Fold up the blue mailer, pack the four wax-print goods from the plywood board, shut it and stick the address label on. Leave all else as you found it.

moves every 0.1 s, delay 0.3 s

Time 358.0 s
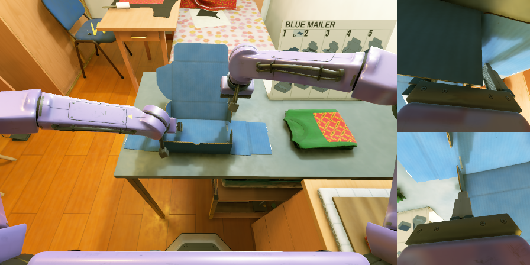C554 R526622370501596529400500505000e588547303 L467641360502584555400500503091e397557303 E500555

R497517487
hold
hold
R500507502
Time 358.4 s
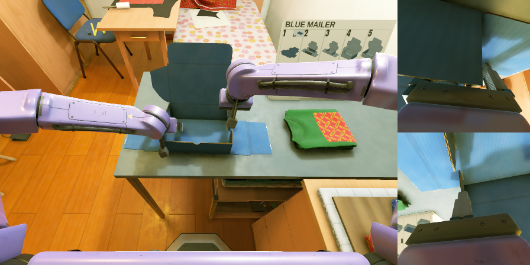C554 R525624362502594533400500505000e590546302 L467641360502584555400500503091e397557303 E500555

hold
hold
hold
R500509502 L497508502
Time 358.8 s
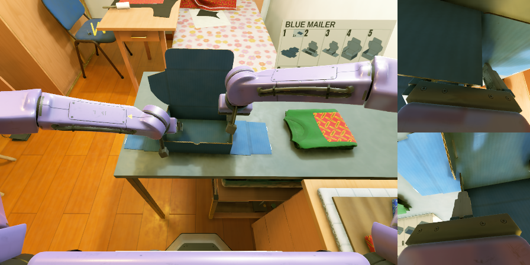C554 R524626360502594533400500505000e591546302 L467641360502584555400500503091e397557303 E500555

R500511500 L497502503500498500460
R500511500 L499499505504499500460
L501497507508501500460
L503497508508502500460
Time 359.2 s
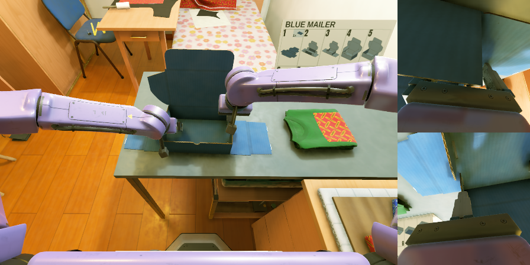C554 R524626359502594533400500505000e591546301 L467641360502584555400500503091e397556303 E500555

L502499505505502500460
L501501503503501500484
hold
hold
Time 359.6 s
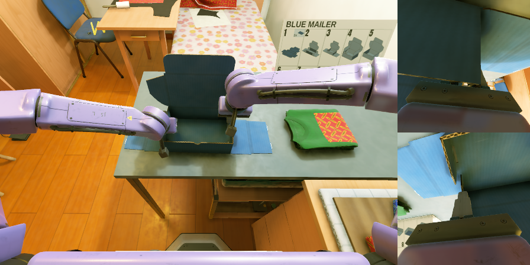C554 R524627358502594533400500505000e591545301 L468640361502581559400500504016e397556302 E500555

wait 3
L500505502
R503504502499500500500 L500507502
R513492499495500500500
R527480495490500500500e521498486
R543479492487500501500e532501479
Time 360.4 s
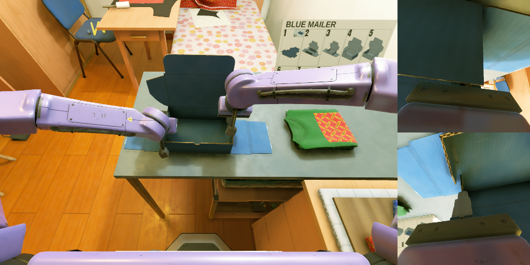C554 R524627358502594533400500504000e591546301 L468640361502580560400500505007e397556302 E500555

R556487489485500501500e539508475
R565500488485500501500
R568508488485500500500
R568517488484500500500
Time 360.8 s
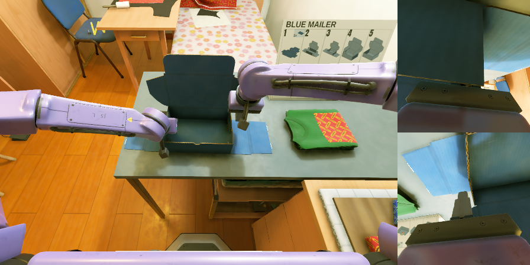C554 R536622355501598522400500505000e600546295 L468640361502580560400500505007e397556302 E500555

R564525489485500500500e526520481
R553538491489500500500e521524486
R540547493e516525491
R524538496
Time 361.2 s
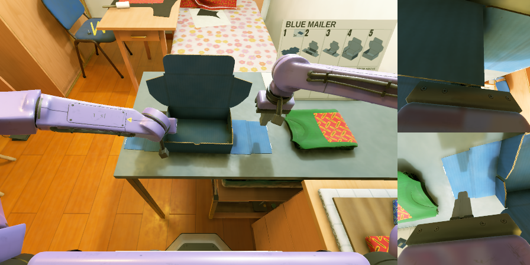C554 R557626351500600506400500504000e611551287 L468640361503580560400500505007e397556302 E500555

R512523499
hold
hold
hold
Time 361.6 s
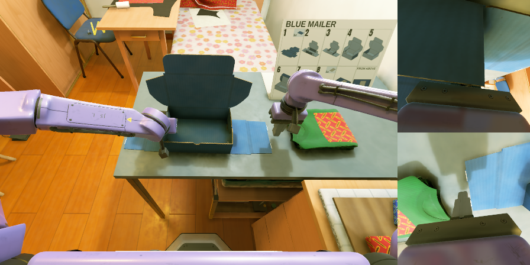C554 R567637349500600500400500504000e614556285 L468639361503580560400500505007e396556302 E500555

R500501501
hold
hold
R499499500
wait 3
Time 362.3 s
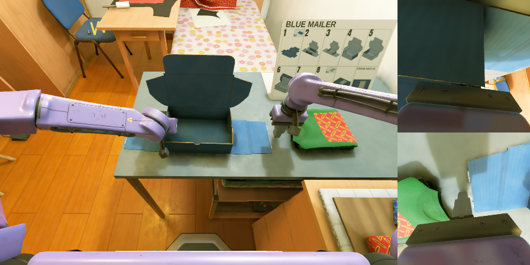C554 R568638349500600501400500504000e615557285 L468639361502580560400500504007e397556302 E500555

L499508502
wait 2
R498509504
R496516507499499500500
R496520507
R497518505
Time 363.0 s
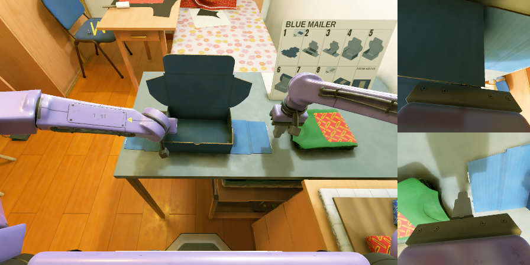C554 R567638349500600501400500504000e615557285 L468639361502580560400500504007e397556302 E500555

R497512503
R496506502
R493502502
R490502502
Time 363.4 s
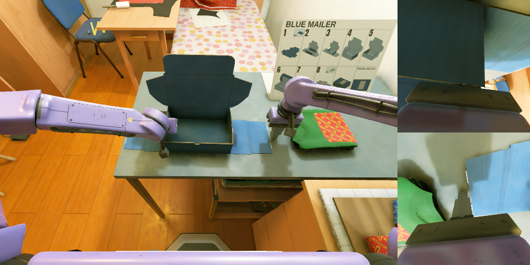C554 R566643350500600500400500504000e613558287 L468639361502580560400500504007e397556302 E500555

R490502502
R493501502
R495498502
R495493501
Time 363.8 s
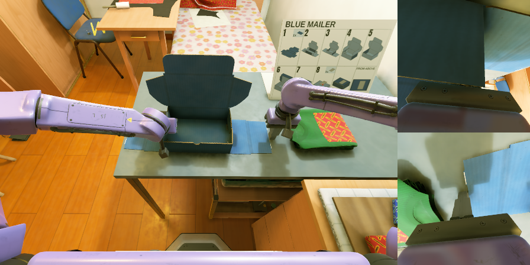C554 R565643350501600500400501504000e612558289 L468640361502580560400500504007e397556302 E500555

R493487501
R491481501e502495496
R488478501
R485475501
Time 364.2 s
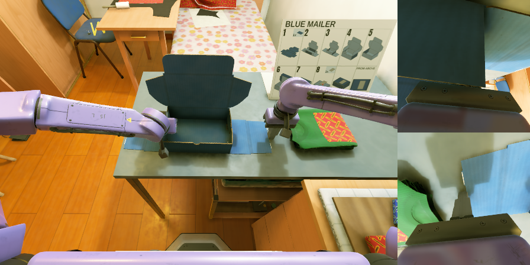C554 R564642350501600500400501504000e611557289 L467639361503580560400500505007e396556302 E500555

R480475502
R478477502
R488486502
R503498502
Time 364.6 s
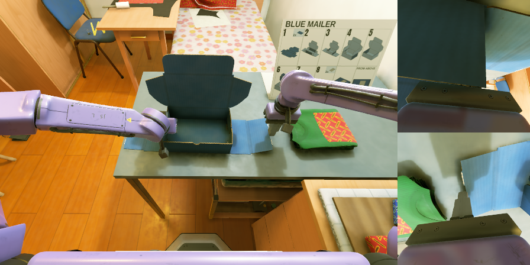C554 R562635350501600500400501503000e610554289 L467639361503580561400500505007e396556302 E500555

R517514501
R524525502e514518491
R518533503e509518497
R511535506
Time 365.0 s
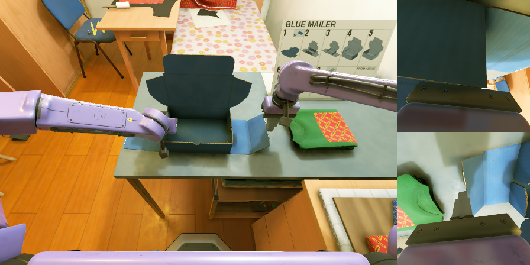C554 R559630350501600500400501504000e610552289 L468639361502580561400500504007e397556302 E500555

R504526505
R501515504
hold
hold
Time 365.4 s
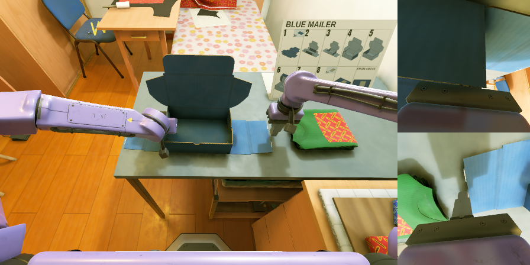C554 R565641351500600500400500503000e612558288 L468640361502580561400500504007e397556302 E500555

hold
R495502501500500504500
R491502501501500509500
R490498501501500520500
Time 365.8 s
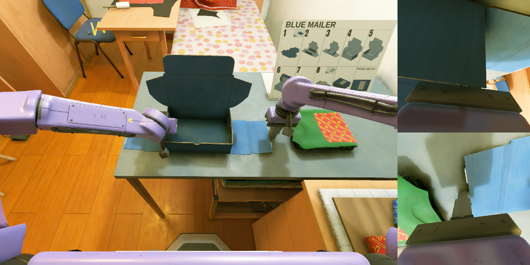C554 R566643352500600500400500503000e612559289 L468640361502580561400500504007e397556302 E500555

R491493502501500529500
R490488502501500536500
R488484502502500537500
R486483502501500528500e514516480
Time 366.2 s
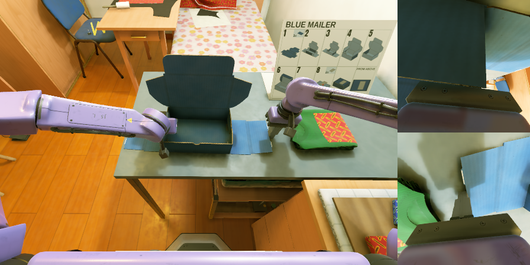C554 R563643351483599501402483503000e616562285 L468640361502580561400500504007e396556302 E500555

R483483502e505508493
R480487502e499502502
R478489503
R478483502500500499500
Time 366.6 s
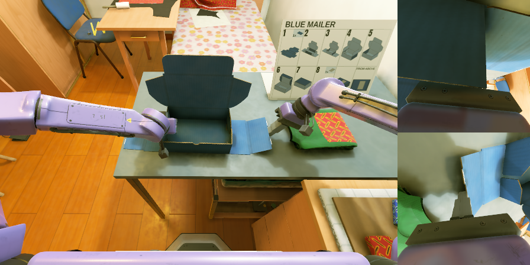C554 R560637352452588502412452503000e621567278 L467640361503579561400500504007e396556302 E500555

R478473501500500496514
R475467501500500493512
R472467502499500490520
R468471503499500488500
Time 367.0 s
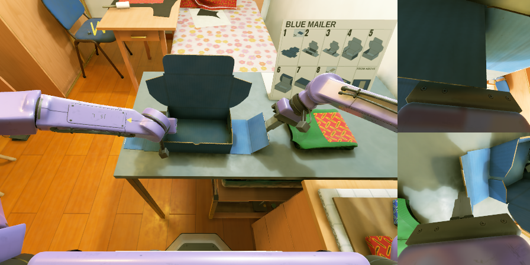C554 R553631352451587502413451503014e620565279 L468640361503579561400500505007e396556302 E500555

R466476503499500487540
R464483503499500488524e473478525 L499508501
R463491503500500489525e472482525
R463501503500500492500
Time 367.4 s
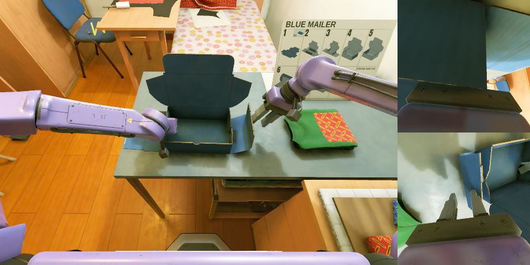C554 R544621352462592502408462503055e614557285 L468639361503579561400500504007e396556302 E500555

R464510503500500495505
R467518502
R471523502499499498480
R475521502
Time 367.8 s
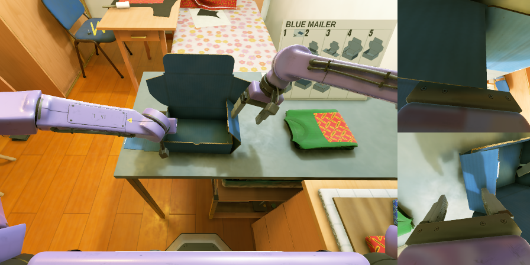C554 R533620353471596502404471504086e606552293 L468640361502579561400500504007e397556302 E500555

R478516502500499499465
R482511502
R485509502501500499500e490503508
R490511502506500493500e487496507
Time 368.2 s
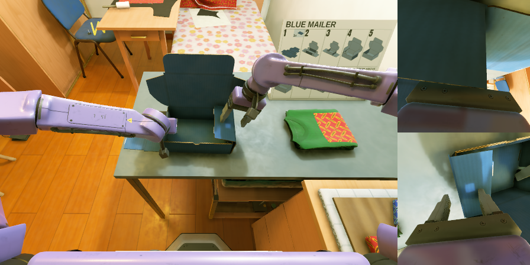C554 R524625353473596501404473503050e599552298 L468640361502579561400500504007e397556302 E500555

R495515503513501486494e483488506
R500517502519502481500
R502519502524503479492
R505521502527503483500e476477502
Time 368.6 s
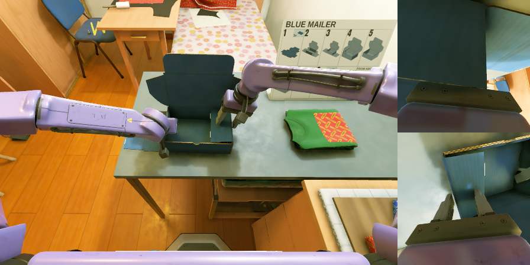C554 R520628353479597507402479503045e595551301 L468640361503579561400500504007e396556302 E500555

R504521503529503488490e481483502
R506519503528502493492
R505516503526501497494
R504511502520500499500
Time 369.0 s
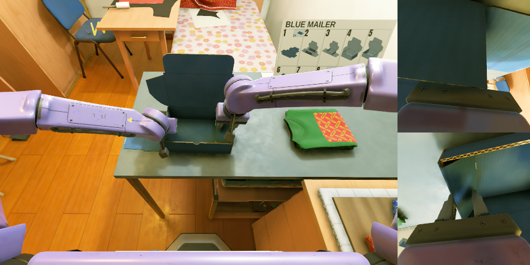C554 R522633354499595531400498503031e589544302 L468640361503579561400500504007e397556303 E500555

R504507501513499501500
R503506501507500500500
hold
hold
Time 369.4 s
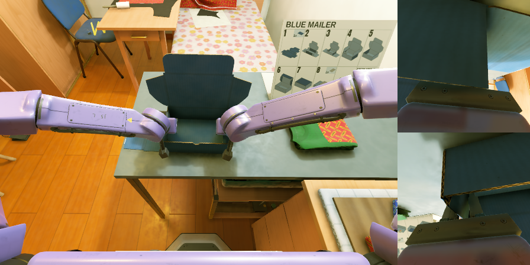C554 R523637354502582557400500504025e586542302 L468640361502579561400500504007e397556302 E500555

hold
hold
hold
hold
